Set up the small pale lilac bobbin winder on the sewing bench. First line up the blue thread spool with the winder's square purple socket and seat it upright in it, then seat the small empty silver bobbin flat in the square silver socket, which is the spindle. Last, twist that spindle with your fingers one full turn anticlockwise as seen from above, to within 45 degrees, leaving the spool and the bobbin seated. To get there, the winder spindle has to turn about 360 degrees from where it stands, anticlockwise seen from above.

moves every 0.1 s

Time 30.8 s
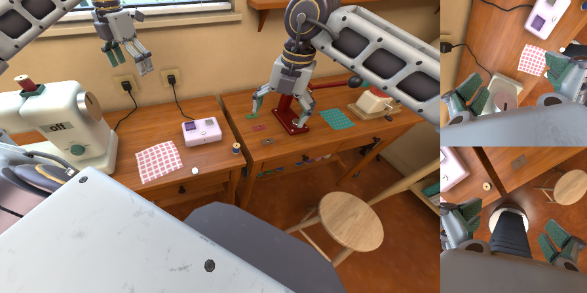C550 R545576348500600500587500452112e613546278 L435562389500600500587500452112e376541315

R500499498 L499499497
hold
R501498499
R501497499
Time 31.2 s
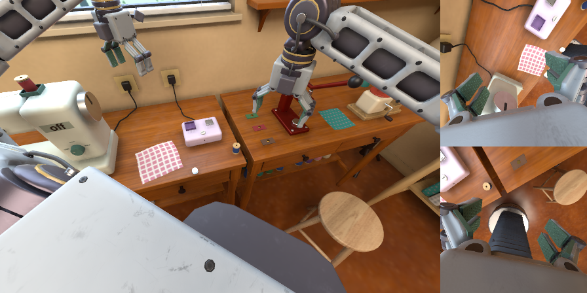C550 R545576348500600500587500452112e613546278 L435562389500600500587500452112e376542315

hold
R500497498 Le500502501
R500496498
R500495499 Le501506503
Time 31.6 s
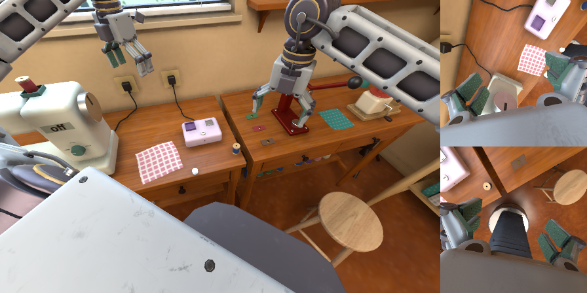C550 R545576347500600500587500452112e613546278 L435563389500600500587500451112e376543316

R501496499 L500499497e502511505
R501495499 Le503513506
R500495498
R500495498
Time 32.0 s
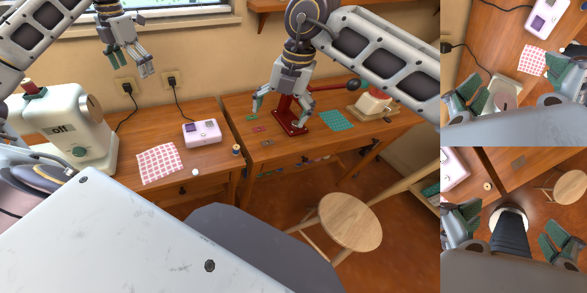C550 R545576347500600500587500452112e613546278 L435565389500600500587500452112e377549318

R500494498e499495502 Le500499500
R501493498
R501492498e499494501 Le499497499
R500494498e498495501
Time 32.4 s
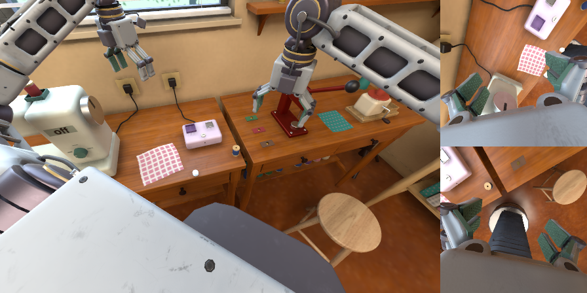C550 R545575347500600500587500452112e613546278 L435567389500600500587500452112e377552318

R500492499e498494502 Le499494498
R500492499e497494502
R500491499e498492501 L499498498e500495499
R501494498e499495501 Le500497500
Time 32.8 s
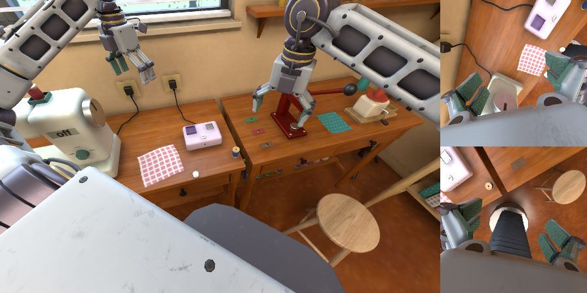C550 R545575348500600500587500452112e613546278 L435570388500600500587500452112e377555318

R501490498e499492501 Le500495499
R501491498e499493501
R500490499e497492502
R500491498e498492501 Le499495499
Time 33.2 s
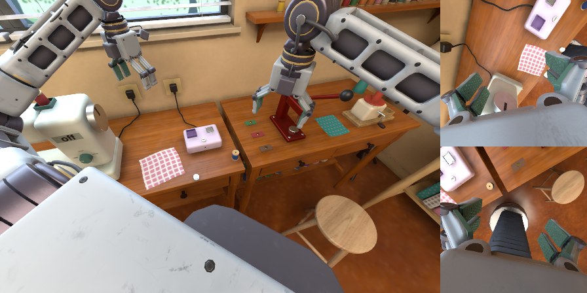C550 R545576348500600500587500452112e613546278 L435574388500600500587500452112e378559318

R500491498e498493501 Le499495499
R501488499e498490501 Le500494499
R501490498e498491501 Le500495499
R500489498e498491501 Le500495499
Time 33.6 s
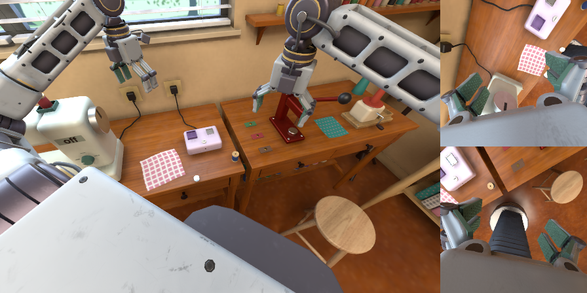C550 R545575347500600500587500452112e613545278 L435577388500600500587500452112e378562317

R500490498e498492502 Le501495500
R500489499e498491502 Le501495499
R501489499e498490501
R501489498e498491501 Le500495499
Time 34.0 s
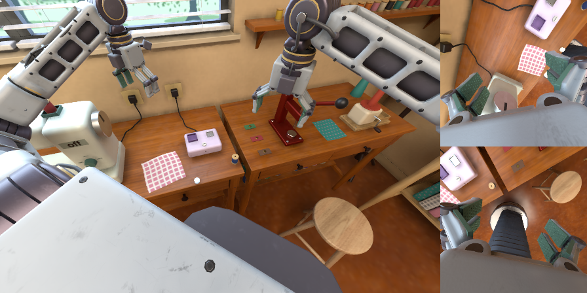C550 R545575348500600500587500452112e613545278 L435581388500600500587500452112e378565317

R501489498e498491501 Le500494499
R500486499e498488502 Le500492498
R500489498e498491501 Le501495498
R500488498e498489501
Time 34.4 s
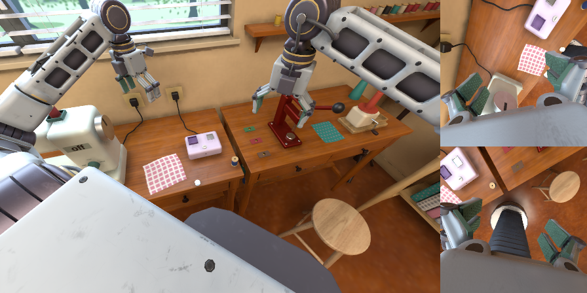C550 R545576347500600500587500452112e613547278 L435586388500600500587500451112e378570316

R500489498e498490501 Le500494499
R501489498e498492501 Le500494498
R500487499e498489502 Le500491498
R501489498e498490501 Le500494498
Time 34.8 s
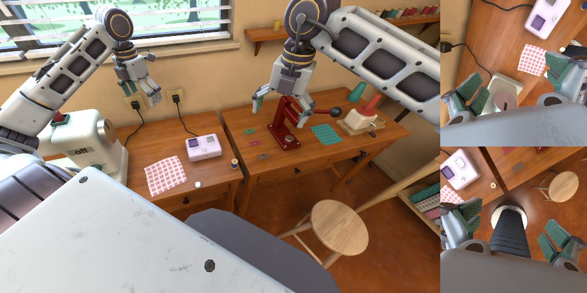C550 R545576347500600500587500452112e613546278 L435590388500600500587500452112e379572315

R501489498e498490501 Le500494499
R501488498e498490501 Le500493499
R500488499e498490502 Le500492499
R500488499e498490502 Le500492498
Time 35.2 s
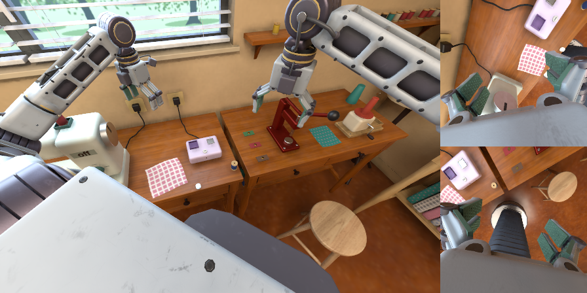C550 R545576348500600500587500452112e613546278 L435594388500600500587500452112e379575314

R500489498e498491501 Le500493498
R500489498e498491501 Le500493499
R501489498e498491501 Le500493499
R501489498e498491501 Le500493499
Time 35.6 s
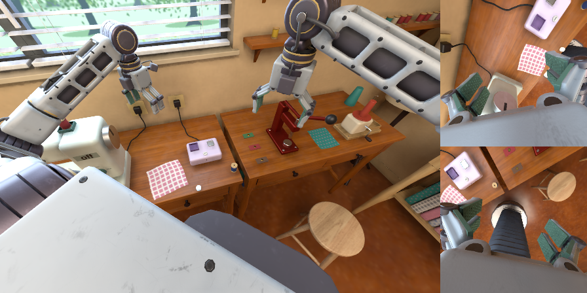C550 R545576347500600500587500452112e613546278 L435599388500600500587500451112e379577313

R501489498e498491501 Le500493499
R500490498e498491502 Le500493499
R500489499e498491502 Le500492499
R500490499e498492502 Le500492499
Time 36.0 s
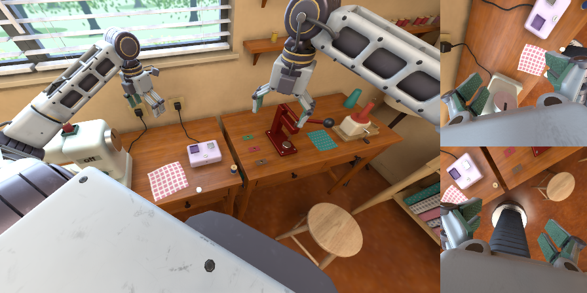C550 R545576347500600500587500452112e613546278 L435603388500600500587500451112e379579311

R501491498e498492501 Le500493500
R501491498e498492501 Le500494500
R501491498e498493501 Le500494500
R500491498e498493502 Le501493500
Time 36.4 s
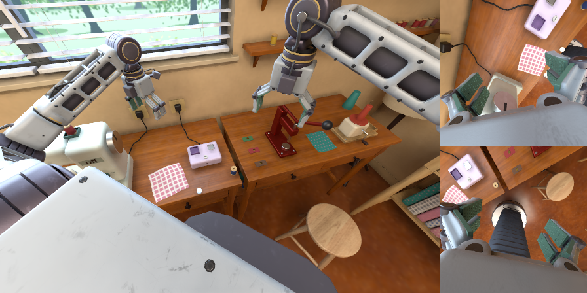C550 R545575347500600500587500452112e613546278 L435605388500600500587500452112e379580311

R500491498e497492502
R500492498e498493502 Le500493500
R501493498e497495502
R500492498e498494502 Le500492500
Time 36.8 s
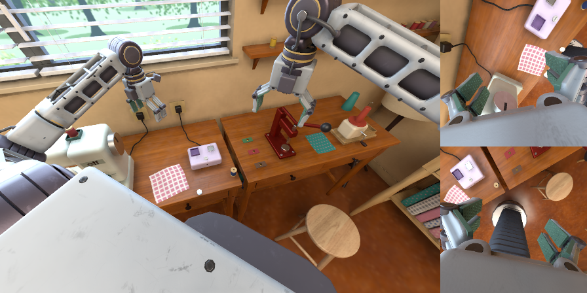C550 R545575347500600500587500452112e613545278 L435608388500600500587500452112e379581310

R501494498e498497502
R500492499e497495502
R500495498e498495501 Le500496501
R501496498
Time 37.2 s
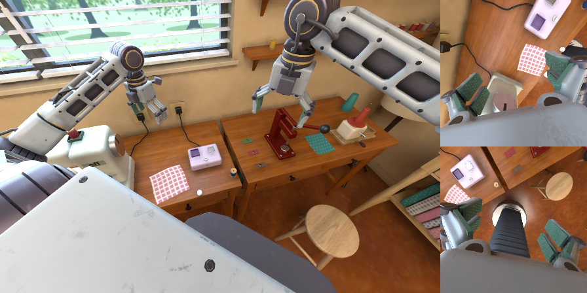C550 R545576347500600500587500452112e613546278 L435611388500600499587500452112e379582309

R501491499e498494501 Le500493501
R501496498e498497501
R500496498e498497501 Le500495501
R500497498
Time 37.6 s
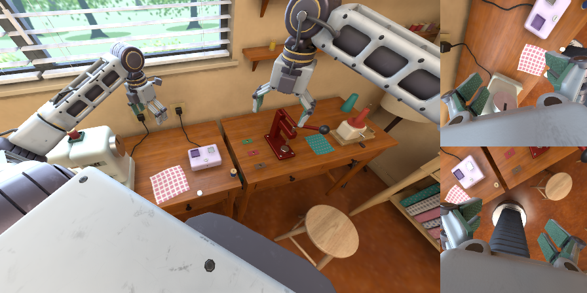C550 R545575347500600500587500451112e613546278 L435612388500600500587500452112e379583309

R500495498
R501498498
R501497498e498499501 Le501497502
hold
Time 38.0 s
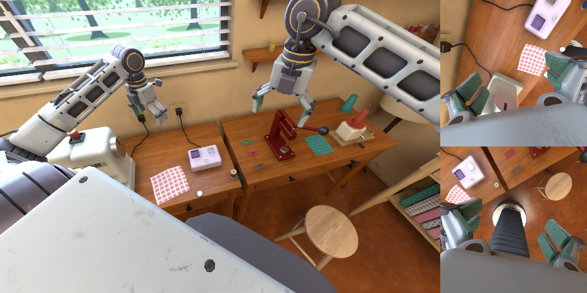C550 R545576347500600500587500452112e613546278 L435612388500600500587500452112e379583309

hold
hold
hold
hold
L502498498e499494503
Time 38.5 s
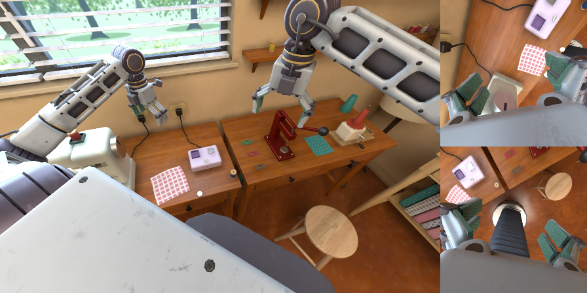C550 R545576347500600500587500452112e613546278 L435613388500600500587500452112e379583309

L504500497e497489503
L508504496500501500500e495483503
L512507495500502500500e494477505
L515509494500503500500e495477506
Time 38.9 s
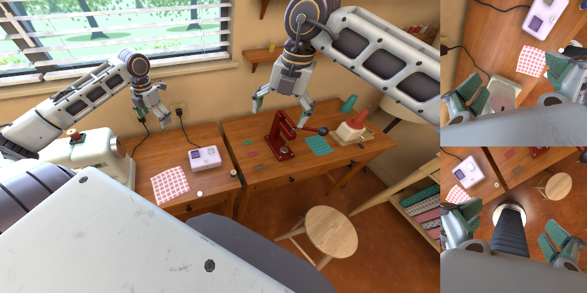C550 R545576347500600500587500452112e613546278 L439616387500600499587500450112e377577309

L518511493501503500500e497482506
L522513492501503500500
L524514492500504499500
L523512493500503499500
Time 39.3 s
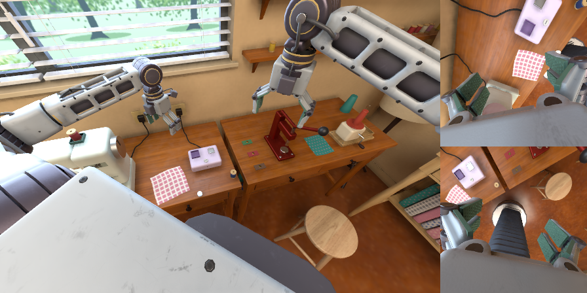C550 R545576347500600500587500452112e613546278 L448622385500600500584500446112e377570313

L521510493500503499500e506496511
L521510494501503500494e509509510
L525513492501504500500
L531516490500504499490
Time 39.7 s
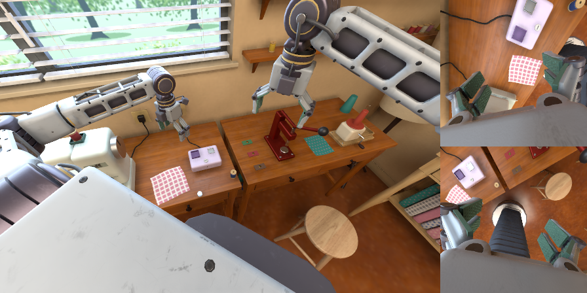C550 R545576347500600500587500452112e613546278 L458628382499600500581501441104e380572317

L536517489500505499500
L540518488500505499494
L541518487501505500500
L541517487501506500495
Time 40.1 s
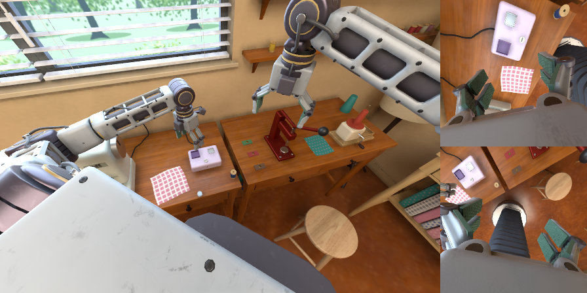C550 R545576347500600500587500451112e613546278 L472636378500600500577500437095e390587321

L542516487500506500500
L541516487500505499495
L541517487501505499500
L540517487501506500495
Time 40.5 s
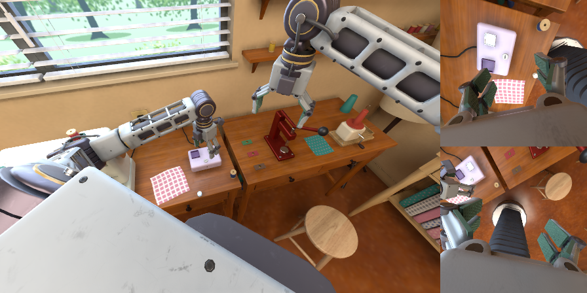C550 R545576347500600500587500452112e612546278 L491644373500600500571500430083e402598324

L538516487500505500500
L537516488500505499495
L535516488500505499500
L534517489501505500495
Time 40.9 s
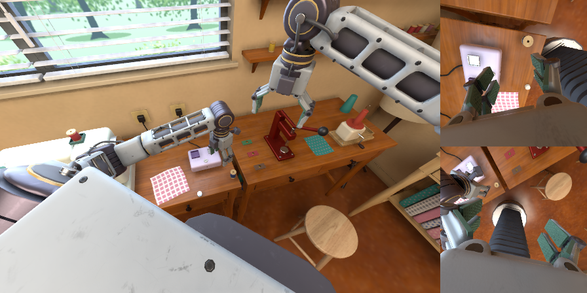C550 R544576347500600500587500452112e612546278 L507652368500600499565500424072e414606327

L530517490501504500500
L526516492500504499495
L521517493500503499500
L517517494501503500500
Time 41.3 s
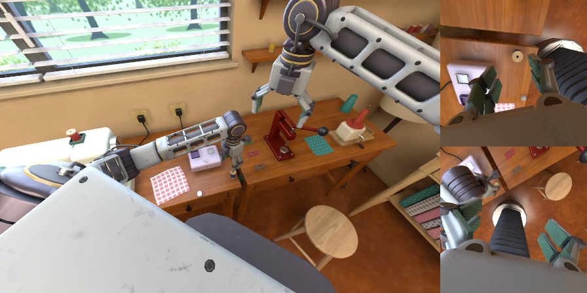C550 R544576347500600500587500452112e612546278 L516659366500600499562500421064e424610327

L513516495501503500500
L508513497
L504510498500501499500
L501506499500501499500
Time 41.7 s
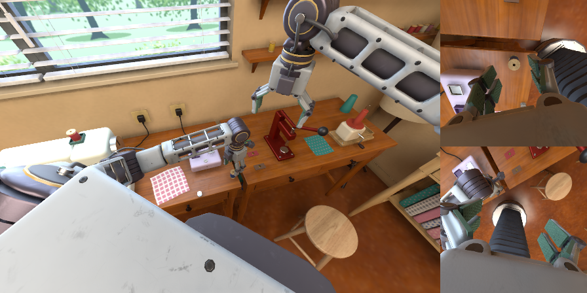C550 R544576347500600500587500452112e612546278 L520666365500600500559500419064e427612326

L500502499
hold
hold
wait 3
L500497498
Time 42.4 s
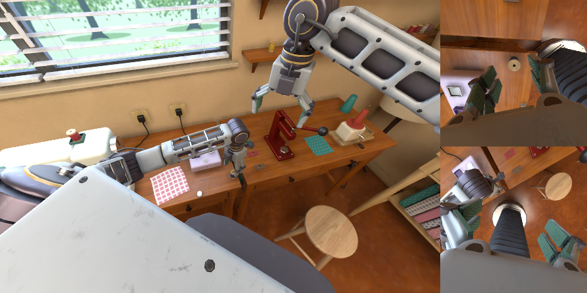C550 R544576347500600500587500452112e612546278 L520667365500600500559500419064e427613326

hold
hold
L501498498
hold
hold
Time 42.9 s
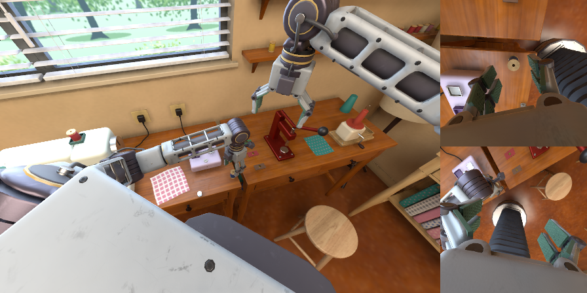C550 R544576347500600500587500452112e612546278 L520666364500600500559500419064e427613326

L500501499
L500504499
L500508498
L501510498
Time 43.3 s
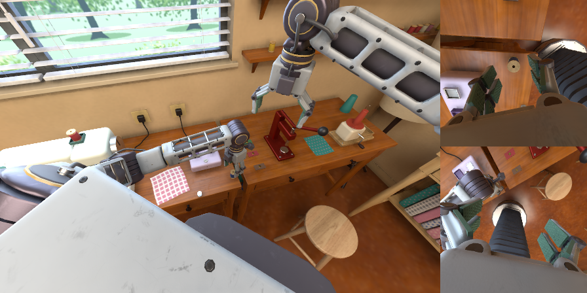C550 R544576347500600500587500452112e612546278 L520669364500600500559500419064e427613325

L501514499
L500515499
L500515499
L500514499
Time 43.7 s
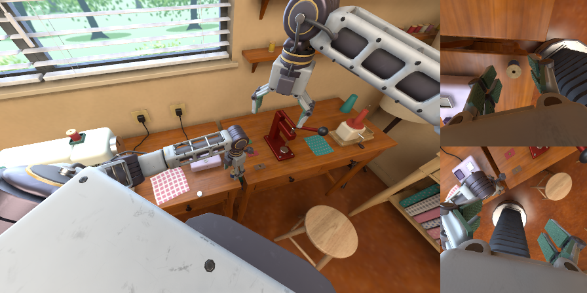C550 R544576347500600500587500452112e612546278 L520676365500600500559500419064e428614324

L501513499
L500511499
L500507499
L500504499
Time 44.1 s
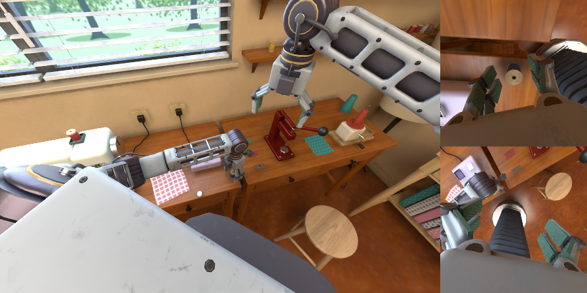C550 R544576347500600500587500452112e612546278 L520681365500600500559500419064e428616323

hold
hold
L500498498500500500460
L500498498500500500460
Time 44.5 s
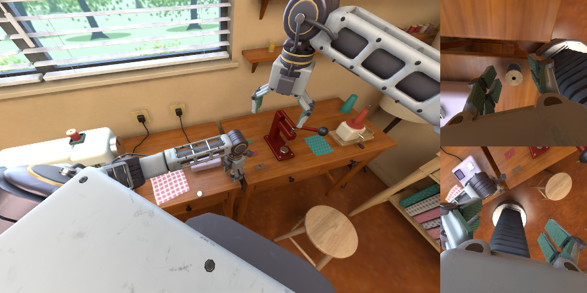C550 R544576347500600500587500452112e612546278 L520681365500600500559500419061e428616323

L500498499500500500460
L500498499500500500465
hold
L500499499
hold
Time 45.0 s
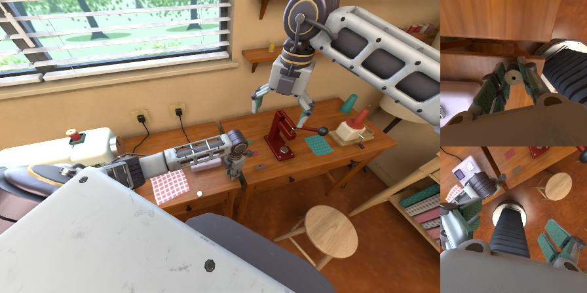C550 R544576347500600500587500452112e612546278 L520681365500600500559499419027e428616323

L500498499501500501492
hold
L500499498500500500500
hold
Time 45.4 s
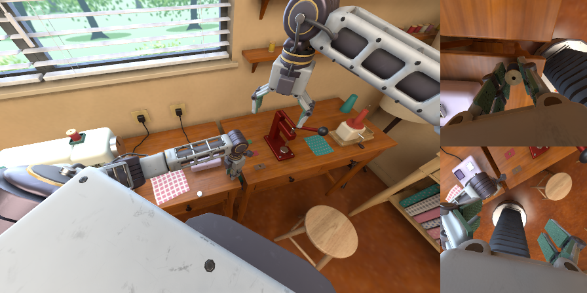C550 R544576347500600500587500452112e612546278 L520681365500600500559500419027e428616323

hold
L500497499
L500495499
L500490500
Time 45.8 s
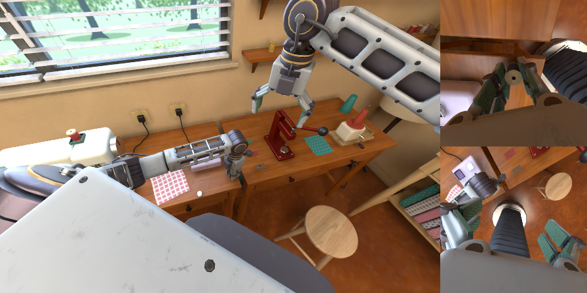C550 R544576347500600500587500452112e612546278 L520680365500600500559500419027e428616323

L500486500
L500480499
L500477499
L499474500500501500500
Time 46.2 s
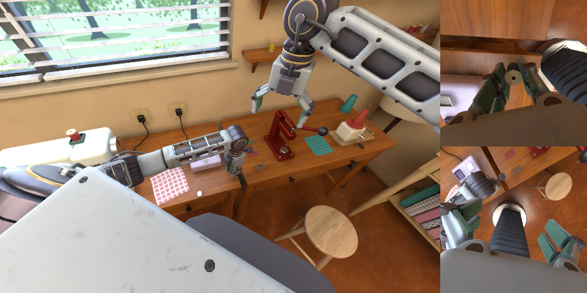C550 R544576347500600500587500452112e612546278 L520674365500600500559500419027e427614324

L497472501
L492470503500502500500
L487469505500503501500
L482471507500505500500
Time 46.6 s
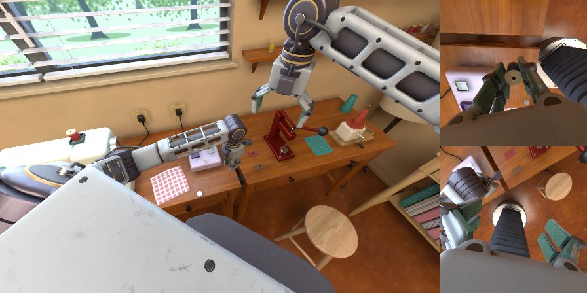C550 R544576347500600500587500452112e612546278 L516662366500600500556500417027e424611327

L477475510500506500500
L471481513499506500500
L468486514499506501500
L467490515500507501500
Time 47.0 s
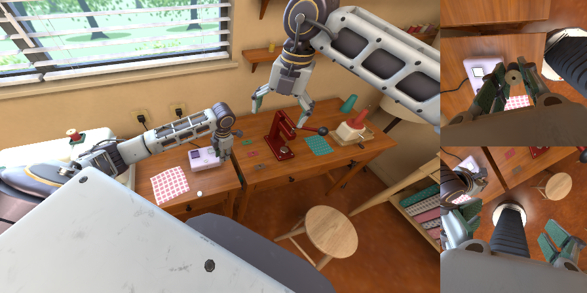C550 R544576347500600500587500451112e612546278 L505654372500600500549500413027e415605328

L466492516500507500500
L466496517500507500500
L466498517500507500500
L468500515500507500500
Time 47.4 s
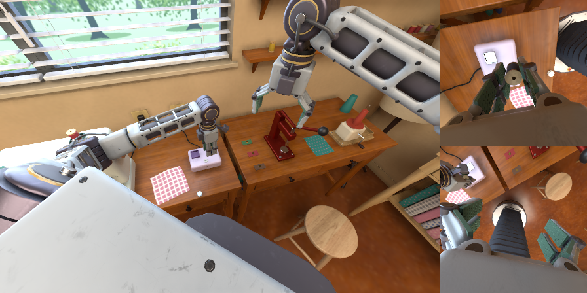C550 R544576347500600500587500452112e612546278 L491652380500600500539500408027e405598327

L469502514501506500500
L472505512501505501500
L474507511500505501500
L478509511500504500500
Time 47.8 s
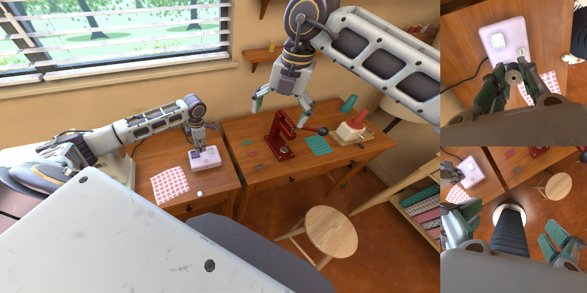C550 R545576347500600500587500452112e613546278 L478655386500600500531500405027e398593325

L481511509500503500500
L486512506500503500500
L491511504
L495509501
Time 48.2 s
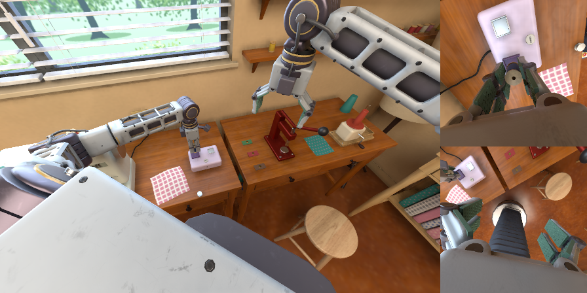C550 R545576347500600500587500452112e613546278 L472660389500600499527499404027e396592324

L498506498
L500502498
hold
hold
